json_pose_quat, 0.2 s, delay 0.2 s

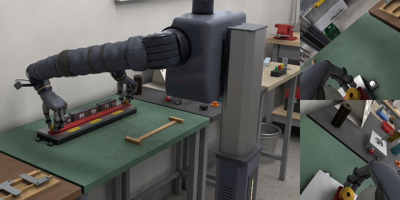R 540 -228 60, 0 0 -100, -6 -100 0, 22, tips 16 28 125, 24 66 125, 6 65 125, -10 43 56, -22 41 51. L 564 201 60, 0 0 -100, 100 -4 0, 23, tips 15 -27 124, 24 -65 125, 6 -65 125, -10 -43 56, -22 -42 51. Base. Camera -629 1330 689, 53 -79 -31, -83 -56 1
{"right": {"position": [0.540, -0.228, 0.060], "rotation": [0.002, -1.000, 0.029, -0.001], "gripper": 0.022, "thumb": [0.016, 0.028, 0.125], "index": [0.024, 0.066, 0.125], "middle": [0.006, 0.065, 0.125], "ring": [-0.010, 0.043, 0.056], "little": [-0.022, 0.041, 0.051]}, "left": {"position": [0.564, 0.201, 0.060], "rotation": [0.000, 0.722, 0.692, 0.000], "gripper": 0.023, "thumb": [0.015, -0.027, 0.124], "index": [0.024, -0.065, 0.125], "middle": [0.006, -0.065, 0.125], "ring": [-0.010, -0.043, 0.056], "little": [-0.022, -0.042, 0.051]}, "base": [0.000, 0.000, 0.000]}

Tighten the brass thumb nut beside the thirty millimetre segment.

{"right": {"position": [0.540, -0.230, 0.061], "rotation": [0.002, -1.000, -0.030, -0.001], "gripper": 0.025, "thumb": [0.016, 0.026, 0.125], "index": [0.024, 0.067, 0.125], "middle": [0.006, 0.067, 0.125], "ring": [-0.011, 0.042, 0.056], "little": [-0.021, 0.041, 0.051]}, "left": {"position": [0.563, 0.200, 0.060], "rotation": [-0.001, 0.678, 0.735, 0.000], "gripper": 0.025, "thumb": [0.015, -0.025, 0.125], "index": [0.024, -0.067, 0.125], "middle": [0.006, -0.067, 0.125], "ring": [-0.010, -0.042, 0.056]}}
